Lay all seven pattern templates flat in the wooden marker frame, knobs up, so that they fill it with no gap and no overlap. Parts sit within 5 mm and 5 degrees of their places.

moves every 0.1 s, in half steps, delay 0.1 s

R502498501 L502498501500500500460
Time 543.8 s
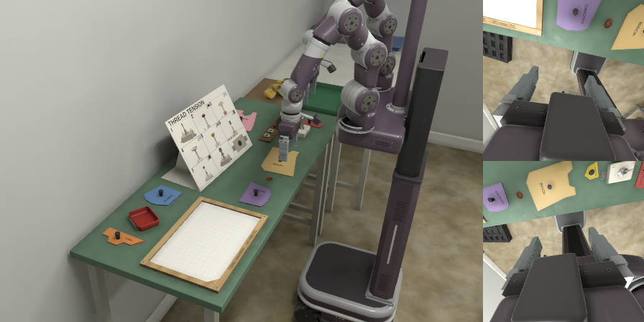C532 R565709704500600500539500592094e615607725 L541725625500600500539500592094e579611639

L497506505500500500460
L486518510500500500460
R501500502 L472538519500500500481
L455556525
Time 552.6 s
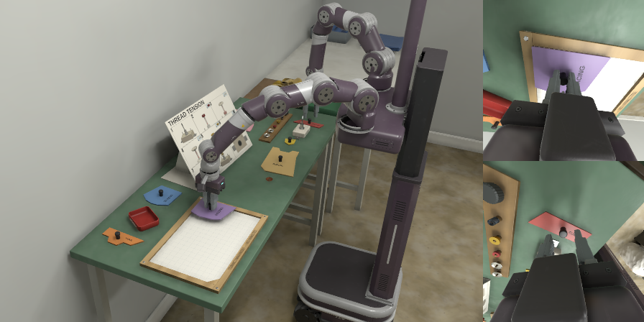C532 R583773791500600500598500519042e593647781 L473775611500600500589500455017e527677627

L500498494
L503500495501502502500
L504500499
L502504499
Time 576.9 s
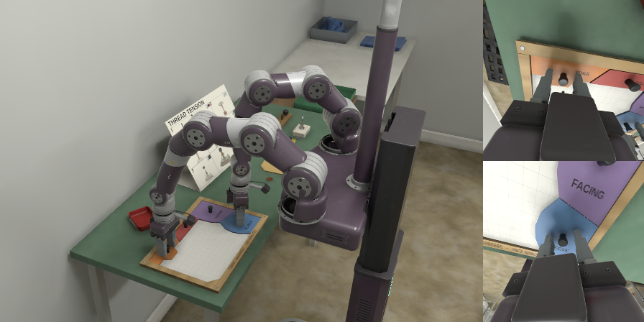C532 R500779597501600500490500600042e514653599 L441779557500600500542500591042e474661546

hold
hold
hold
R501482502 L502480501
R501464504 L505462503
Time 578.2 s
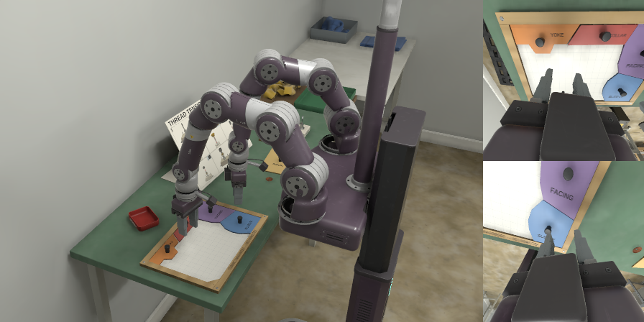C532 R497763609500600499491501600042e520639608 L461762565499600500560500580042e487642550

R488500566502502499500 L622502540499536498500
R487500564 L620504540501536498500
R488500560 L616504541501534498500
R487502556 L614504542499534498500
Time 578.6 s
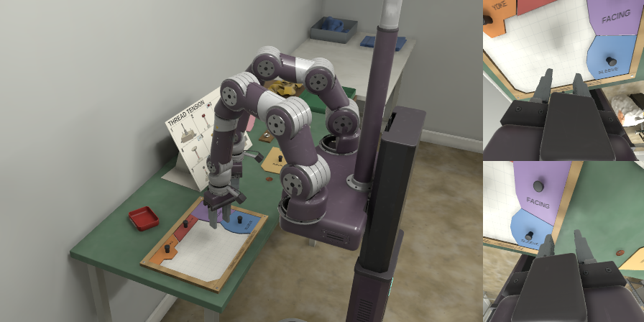C532 R494763622501600499492501600042e520640617 L486763574499600500579501562042e499638559

R489502547 L601502539499530498500
R492500538501502502500 L585502536501524498500
R495500526 L562502526502516499500
R496500516 L540502516502510499500
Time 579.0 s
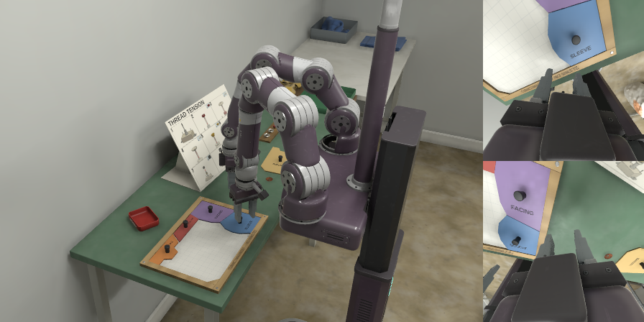C532 R492763632500600499493501600042e519642624 L505763582499600499589501545042e512638569

R498500507502500499500 L521500508501506498500
hold
hold
hold
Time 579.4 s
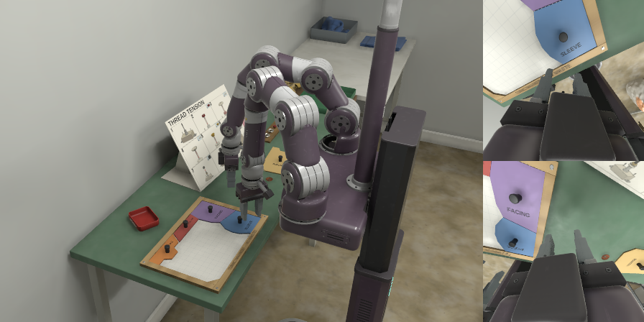C532 R491763634500600500493500600042e519643626 L509764584500600500591500542042e516638571

hold
hold
R501498498
R501496496
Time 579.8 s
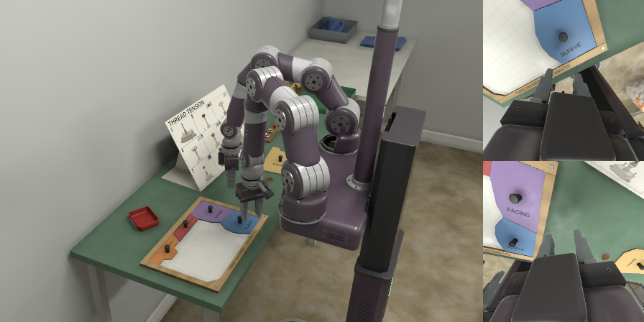C532 R491763634500600500493500600042e519643626 L509763584500600500591500542042e516638571

hold
R501498498
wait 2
B500498500
B501493500
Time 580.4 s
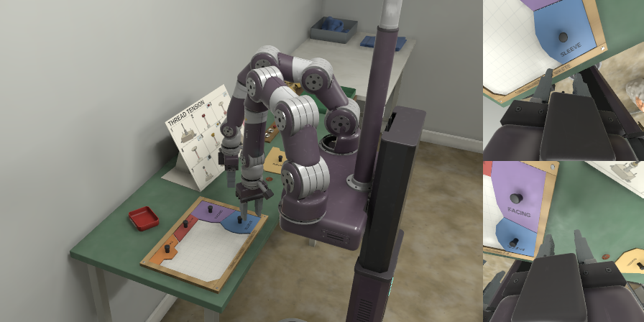C532 R491763633500600500493500600042e519643625 L509764584500600500591500542042e516638571

B502484500
B504475500
B505467500
B506460501
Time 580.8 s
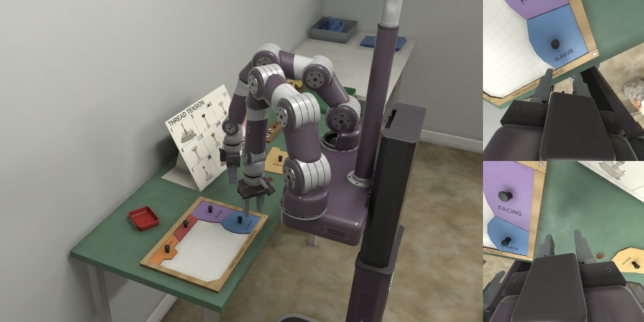C532 R493763640500600500493500600042e521643631 L511763591500600500591500542042e517638577

B507453501
B508447500
B509441500
B510437501
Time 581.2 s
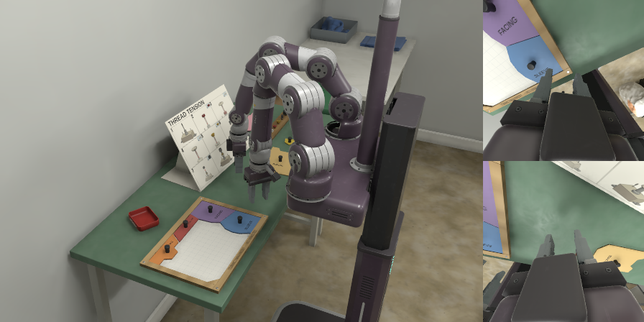C532 R499763660500600500493500600042e526643650 L517764611500600500591500542042e523638596

B510433501
B510430500
B511429500
B511429500
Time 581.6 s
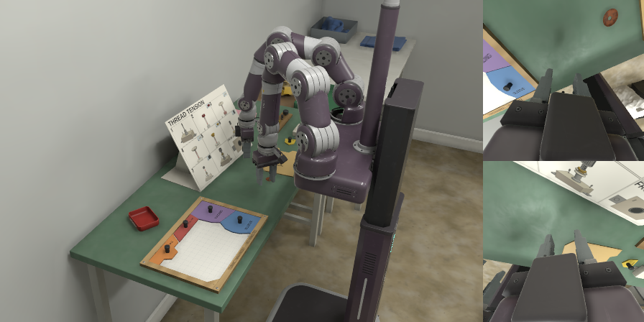C532 R506763689500600500492500600042e534643677 L524764639500600500591500542042e530638623

B511430501
B510431501
B510434500
B509438500
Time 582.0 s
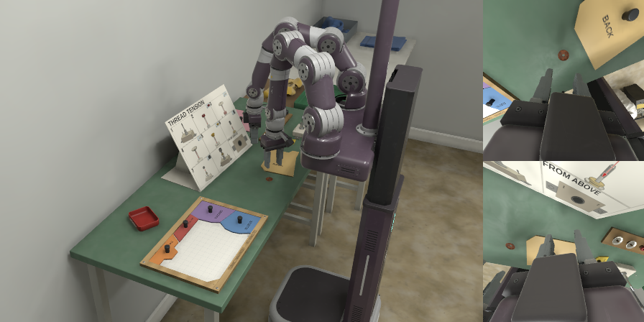C532 R514763718500600500492500600042e542643706 L532764669500600500591500542042e539638652

B509443501
R501498496 B508448501
B507454500
B506461500
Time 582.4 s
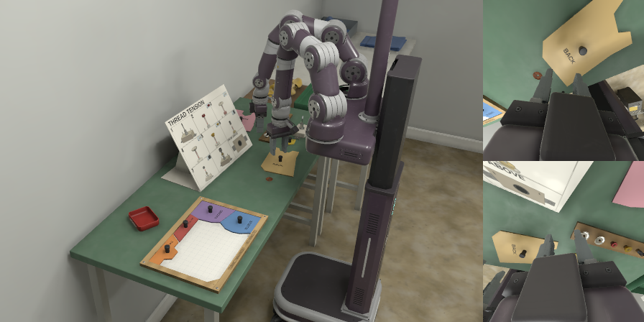C532 R521763741500600500492500600042e548643731 L539764692500600500590500543042e545638676

B505469500
B503478500
B502486500
hold
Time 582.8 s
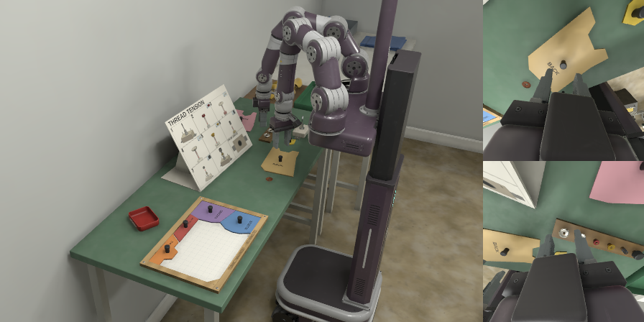C532 R524763753500600500492500600042e552642744 L542764704500600499590500543042e549638690

hold
hold
R493498512 L501502498 B500500500
R483498534 L502506501
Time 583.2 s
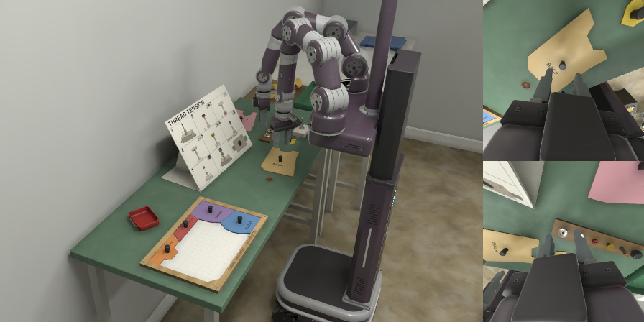C532 R524763753500600500492500600042e552643746 L542764704500600500590500543042e549638691

R467498559 L502510501
R456498577 L502512499
R447496590 L501516496
R442494600502500501500 L503518495
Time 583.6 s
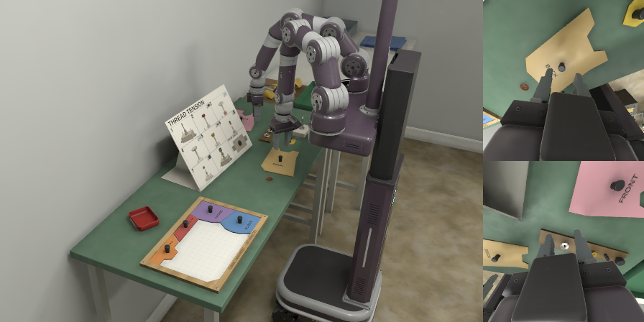C532 R516763767501600499492501600042e551646752 L542766704500600500590500543042e549640692

R444498602e494526531 L503518495e500518500
R447502597 L501516498
R456510579 L501512498
R469516557e497536518 L501510498e501512496
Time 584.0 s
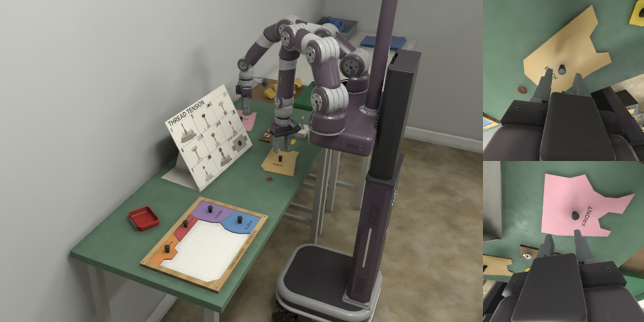C532 R504763788501600500492501600042e548656763 L542770704500600500590500543042e548644693

R482526532 L501508498e504512491
R491534513 L501506496
R499532502 L501504496
R500522500 L502502499
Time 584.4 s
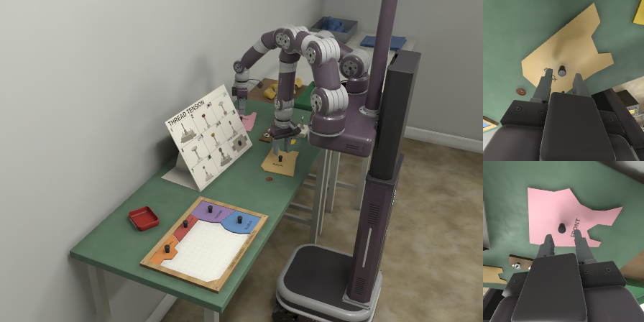C532 R500770794501600500492500600042e546667767 L542772703500600500590500543042e549646692

R502516499 L502504499
R502508499 L502504499
R500504500 L501504498
R499502498 L501504498
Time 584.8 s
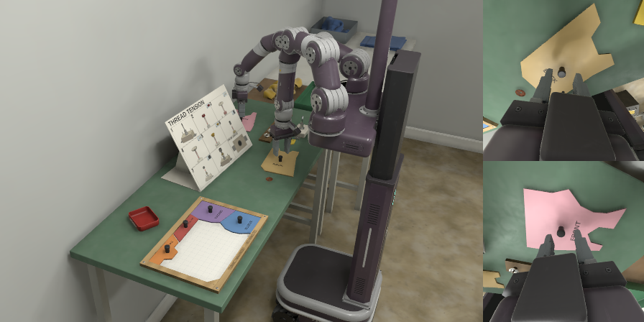C532 R500773794500600500492500600042e546670768 L543773704500600500590500543042e549647693

hold
R501498498
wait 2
R498510494 L499510496
R495520491e496514499 L498520492e495522497
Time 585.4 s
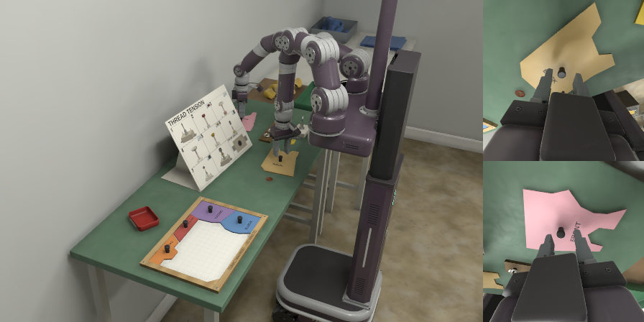C532 R500774794500600500492500600042e546670768 L543774704500600500590500543042e548648693

R498524492e494510500 L498524494e498526494
R499522498 L501520496e499522498
R502516499 L501514498
R502508499500500500460 L501508498500500500460
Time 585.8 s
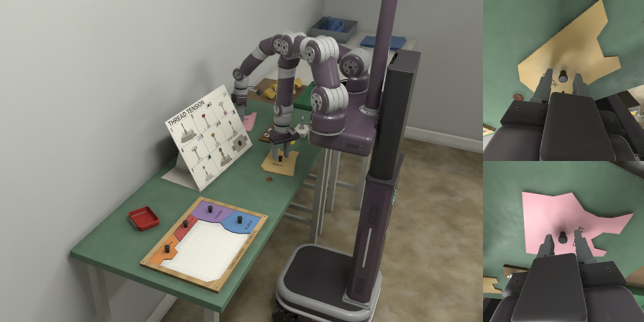C532 R499778793500600500492500600042e544674768 L542778703500600500590500543042e548652693

R501500498500500500460 L501502498500500500460
R501502498500500500470 L501502498500500500460
hold
R501498498 L501498498
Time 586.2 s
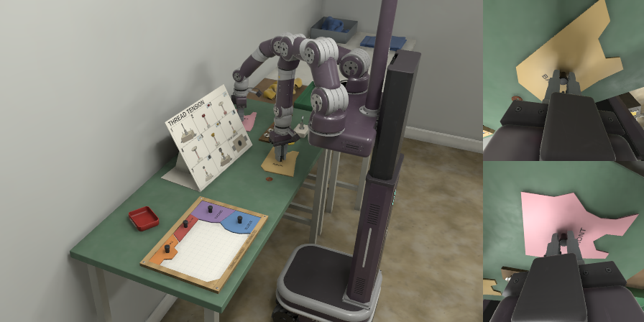C532 R499780794500600500492500600017e544676768 L542780703501600500591500542017e548653693

R501486498 L501486498
R501468498 L501466498
R501444498 L501446498
R501432498 L501434498
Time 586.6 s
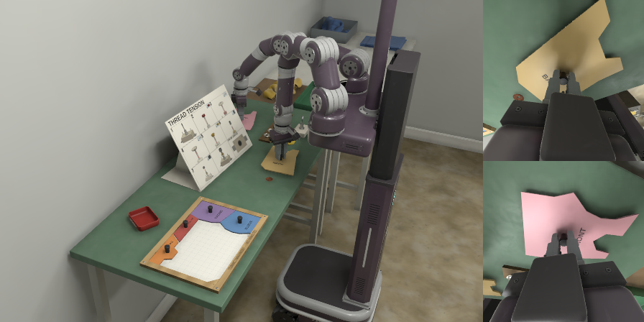C532 R499777794500600500492500600017e545673768 L542777703501600500591500543017e548650692

R501436498 L499438498
R501450498 L499450498500500500500
R501472498 L499472498
R502488499e498496501 L499490498e508498483
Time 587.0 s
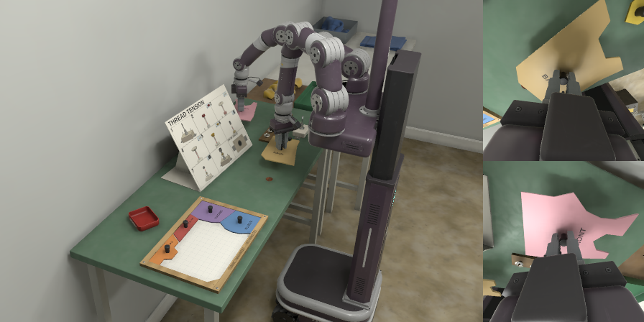C532 R499765793500600500492500600017e546663767 L542764703500600500590500543017e551640687

hold
hold
hold
R513492486501508502500 L493498492500490500500
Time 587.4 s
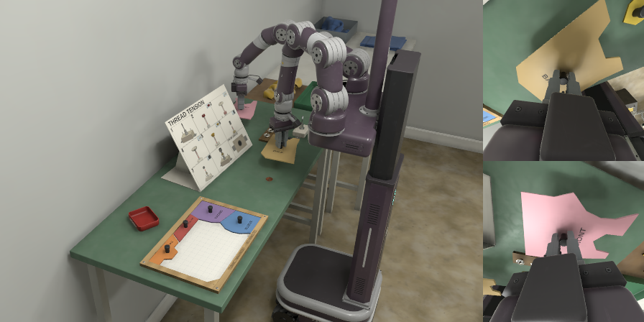C532 R499764794500600500492500600017e546662767 L542763703500600500590500543017e552639684

R525488472501516502500 L484498482500480500500
R542482450500528500500 L470498469501466502500
R554476434499538498500 L459496460501452502500
R566472420499548498500 L448494450500442500500
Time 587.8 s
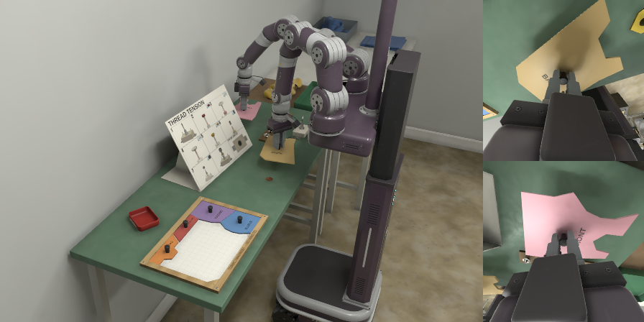C532 R504762788499600500504500600017e548655765 L538763699500600500583500555017e549639682

R572472410499552498500 L443494446500434500500
R574474404498556499500 L441494440499432502500
R573476400498556499500 L446494436499432502500
R567482395498558499500 L452494435498432501500
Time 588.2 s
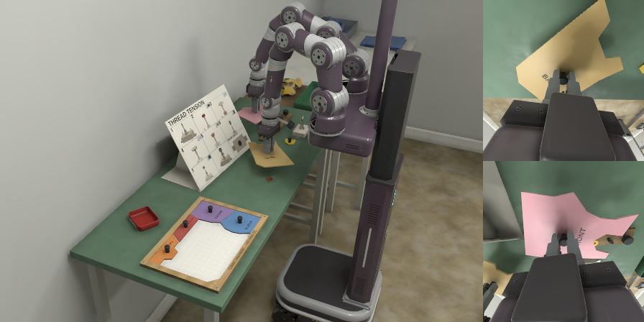C532 R519757771499600501540500591017e552640756 L527763688500600501550499587017e541638675

R559490393498560499500 L455494432498432501500
R549506394498560499500 L459498431498432501500
R541520397499556498500 L462502432498436501500
R535530411499550498500 L466502439499444502500
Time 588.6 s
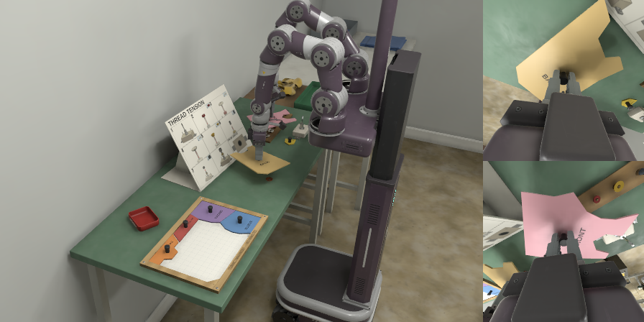C532 R531755749499600501575500566017e555632743 L517762674501600501502499600017e534638665

R529530427498542501500 L471500450499454502500
R521526450498532501500 L481500464498466501500
R516518468498522501500 L489500478500478500500
R508510485 L495498489500490500500
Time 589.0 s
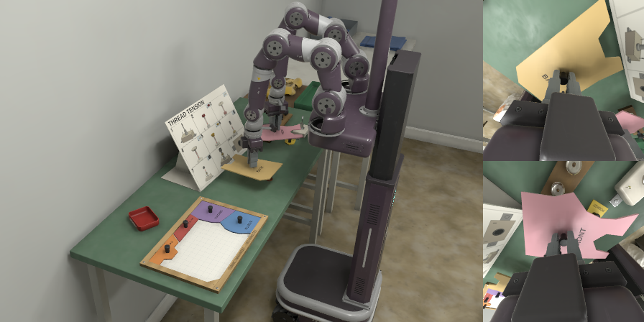C532 R537762734500600501592500539017e551636733 L511763663500600500468500595017e530639657

hold
R502498499500500500500
L502498501
hold
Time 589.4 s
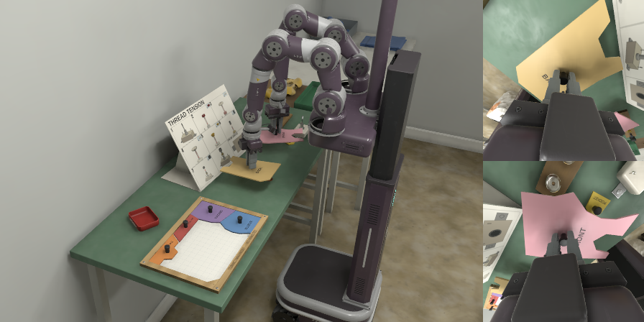C532 R538763732500600500594500535017e551637731 L510763662500600500464500593017e529639656

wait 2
R502498501
R503498503 L502498501
R503498503
hold
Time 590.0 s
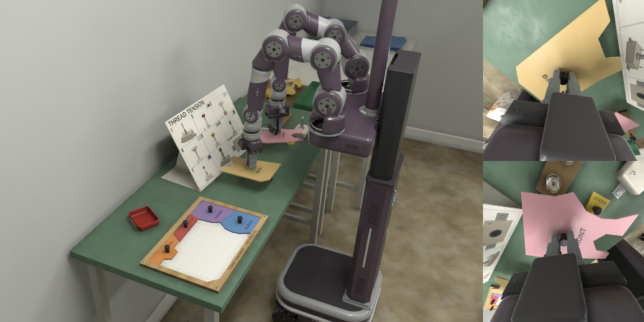C532 R538763732500600500594500535017e551637731 L510763662500600500464500593017e529639656

R502498501 L502496501
hold
hold
B500502500
B499507500
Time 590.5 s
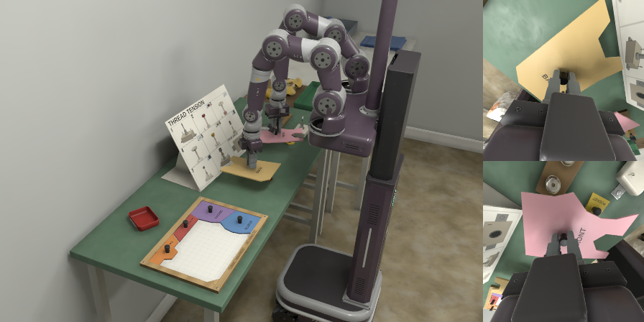C532 R538763732500600500594500535017e551637732 L510763662500600500464500593017e529639656

B499516500
R501498496 B498525500
B498534500
B497542500
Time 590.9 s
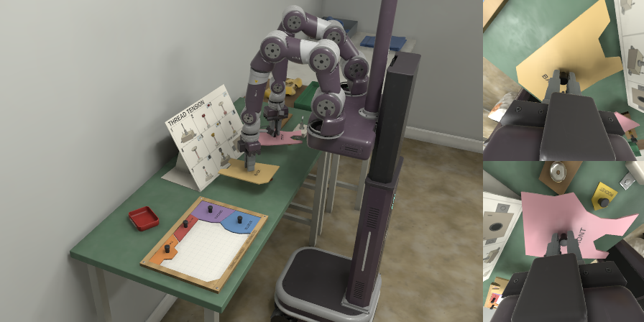C532 R536763725500600500594500535017e549637726 L508763655500600500464500593017e527639651

L499500496500498500500 B496549499
B496555499
B496559500
B495564500
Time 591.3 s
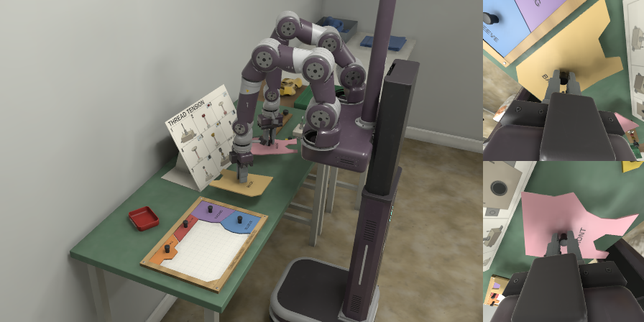C532 R528763705500600500594500535017e542637707 L500763635500600500463500593017e520639632

B495568500
B495570499
B495571499
B495572500
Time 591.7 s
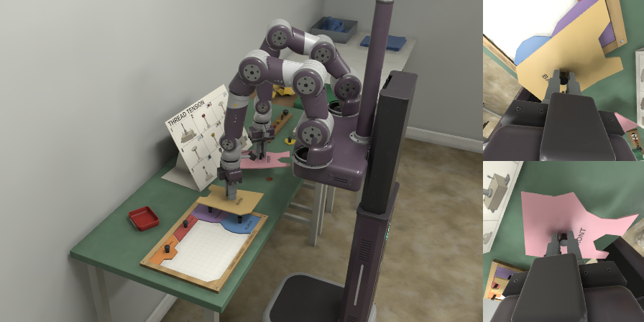C532 R518763677500600500594500534017e532637680 L490763607500600500463500593017e510639605

B495571500
B495569499
B495565499
B495561500
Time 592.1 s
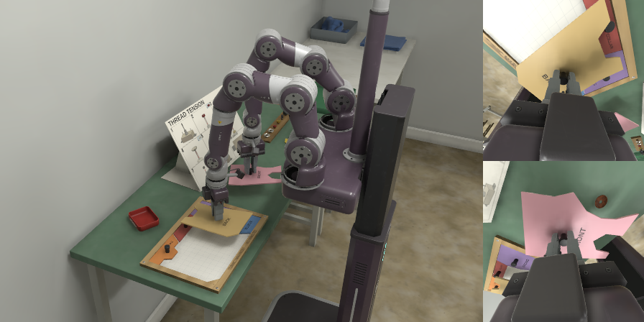C532 R508763649500600500594500534017e522637652 L479763579500600500464500593017e500639577

B496556500
B497549500
L503496503 B497543500
B497535500
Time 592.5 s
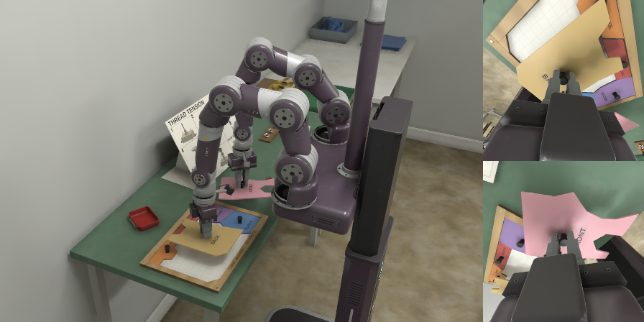C532 R500763627500600500594500534017e513637629 L472763557500600500464500593017e492639554

B498527499
B499518500
B499509500
hold
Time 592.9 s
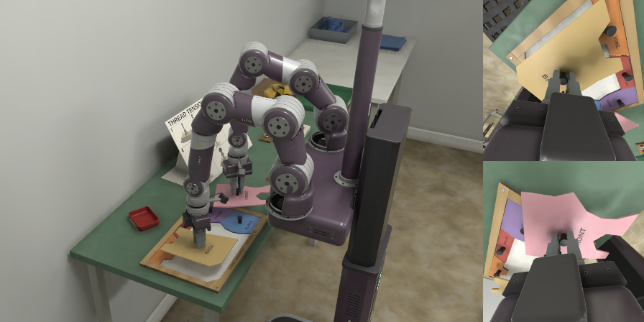C532 R497763617500600500594500534017e509637618 L468763548500600500464500593017e488639543

hold
hold
hold
R501498496
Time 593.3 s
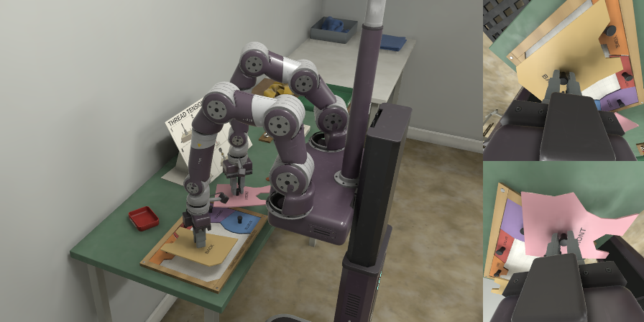C532 R497763618500600500594500534017e509637617 L468763548500600500464500593017e487639542

R494498485500504500500 L498498492
R483496470500510500500 L493498483
R470496446500516500500 L485498469
R457494423500520500500 L478498459500502500500
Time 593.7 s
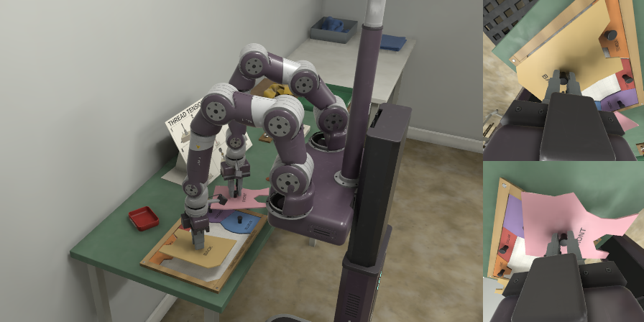C532 R494763613500600500596500529017e509637614 L467763545500600500464500593017e487639541

R447494405498524501500 L473498450
R441494398498528501500 L471498444
R441498403498528501500 L474498445499502502500
R448504413499524502500 L476498453
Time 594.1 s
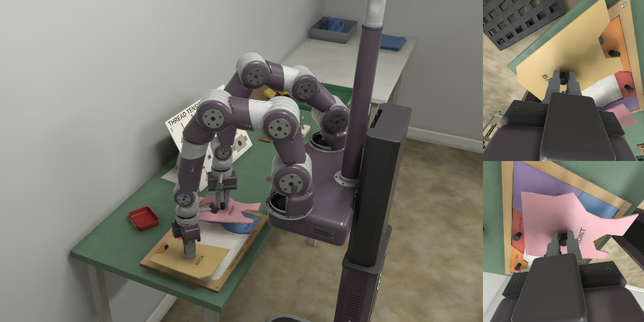C532 R483763593501600501599499511017e508640601 L461763534501600501465499594017e484640533

R462512432499518502500 L479498464498500501500
R473520451499514502500 L486498473
R486530473498508501500 L488498481498498501500
R494536487 L492498488
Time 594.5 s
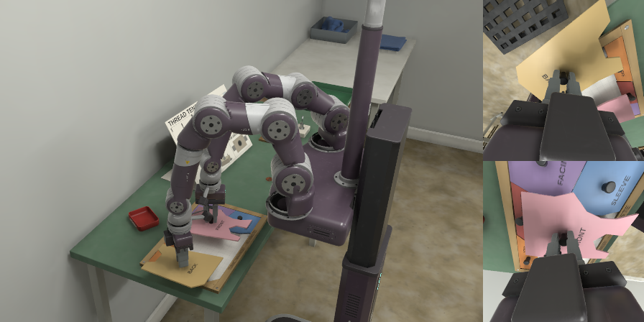C532 R475766580500600501600500498017e506646591 L457764527500600500465500594017e482641528

R499532496 L496496493500496500500
R500524500 L499496496
R502514501
R504508501
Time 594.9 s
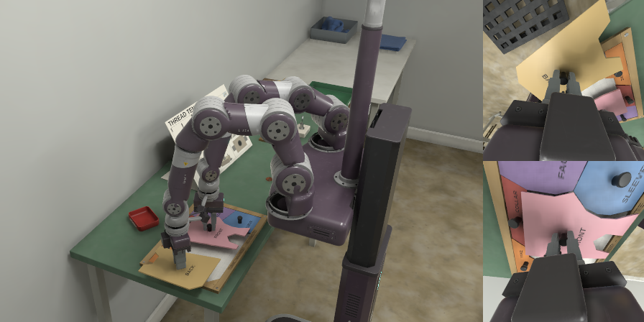C532 R474773579500600500600500498017e504653589 L455764525500600500463500593017e481641526

R504504501
R502502501
R502502501
R502502499
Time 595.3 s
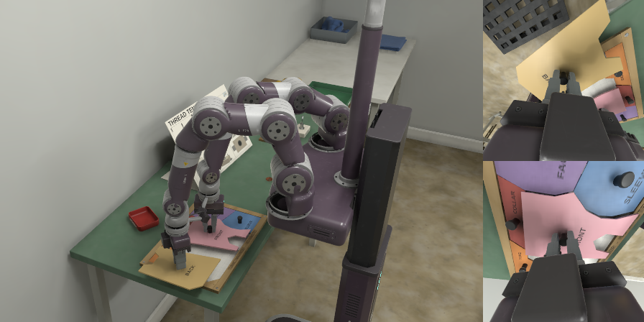C532 R474774579500600500600500498017e503654589 L455764525500600500463500593017e481641526

hold
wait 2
R504498499
R503500495
hold
